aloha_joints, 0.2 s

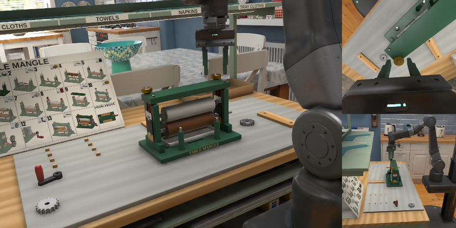R joints 3 25 81 0 73 33, 530 -89 992, 1 0 -100, 58 81 0, 44. Torso joints 376. Base. Camera -240 480 1184, 84 -44 -32, -49 -87 -7
[0.048, 0.443, 1.417, -0.003, 1.267, 0.572, 0.40, 0.376, 0.000, 0.000, 0.000]

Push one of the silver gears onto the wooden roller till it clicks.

[0.071, 0.442, 1.369, 0.004, 1.336, 0.522, 0.43, 0.376, 0.000, 0.000, 0.000]
